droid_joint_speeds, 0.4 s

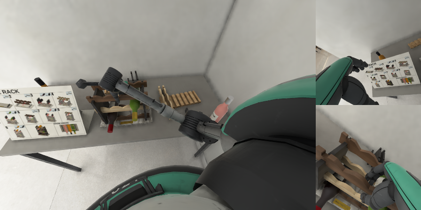R joints 33 9 -40 99 -1 -95 56, 517 -35 225, 1 7 -100, 96 -29 -1, 22, tips 15 28 124, 24 65 125, 7 65 125, -10 40 66, -22 39 60. L joints 71 49 -16 97 57 -114 17, 484 356 567, 0 0 -100, -100 0 0, 96, tips 15 12 123, 21 -106 124, 4 -106 125, -13 -107 122, -28 -104 102. Torso joints 365. Base. Head -27 50. Camera 80 -34 657, 55 -29 -78, -45 -89 1

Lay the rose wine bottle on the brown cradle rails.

[0.09, 0.03, -0.03, 0.03, 0.07, -0.10, 0.04, 0.77, 0.000, 0.000, 0.000, 0.000, 0.000, 0.000, 0.000, 0.000, 0.000, 0.000, 0.000, 0.000, 0.000, 0.000, 0.000, -0.01, 0.00, 0.00, 0.00, 0.00, 0.00, 0.00, 0.00, 0.000, 0.000, 0.000, 0.000, 0.000, 0.000, 0.000, 0.000, 0.000, 0.000, 0.000, 0.000, 0.000, 0.000, 0.000, 0.001, 0.000, 0.000, 0.000, 0.00, 0.00]
